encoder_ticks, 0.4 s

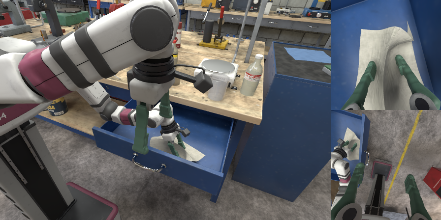R joints 108 2 14 -156 115 -154, 526 37 1124, 0 0 -100, 0 -100 0, 100. L joints 16 15 94 15 -84 6, 503 319 749, 41 -2 -91, 0 -100 2, 48. Torso joints 710. Camera 655 -214 1379, -31 74 -59, 91 41 3
3275,2074,2212,268,3360,292,100,2227,2222,3115,2218,1090,2116,48,710

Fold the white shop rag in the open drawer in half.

3273,2074,2216,268,3361,293,100,2235,2214,3103,2200,1097,2111,8,710
